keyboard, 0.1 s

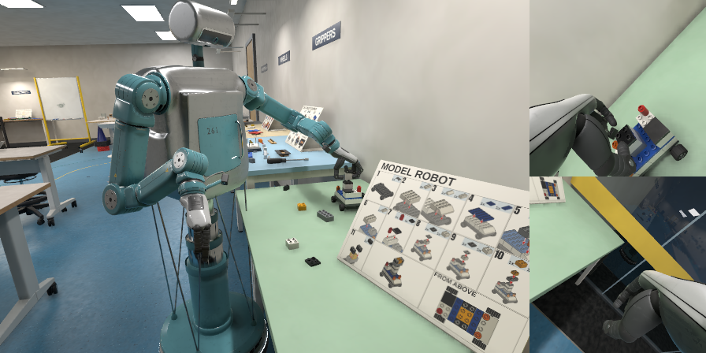R -157 356 639, 0 100 0, 22 0 -98, 15, tips 15 26 124, 15 68 125, 7 44 74. L 316 348 1158, 1 100 -1, -100 1 -8, 20, tips 17 -22 106, 17 -71 107, 6 -43 68. Base. Camera 458, -1 27 96, 100 4 0

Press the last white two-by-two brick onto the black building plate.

R> x1 L> r4 x1 index 0 1 0 middle 0 -1 1
